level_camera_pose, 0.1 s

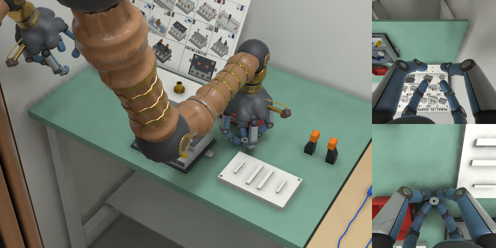R 170 1084 1174, 0 100 -1, -98 0 -20, 24, tips 0 -22 177, 22 0 178, 0 22 177, -21 -1 178. L -333 881 1279, 26 88 39, -94 33 -12, 50, tips 0 35 179, 35 0 179, 0 -35 179, -34 0 179. Base. Camera 1102, 0 66 75, 100 0 0
R542771544500600499402500480024t500500500i500500500m500500500r500500500 L417720570526588539406533488050t500500500i500500500m500500500r500500500 B500500500

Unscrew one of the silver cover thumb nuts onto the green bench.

R542771544500600499402500480031t500497501i503500501m500503501r495500501 L417720570526588539406533488049t500500499
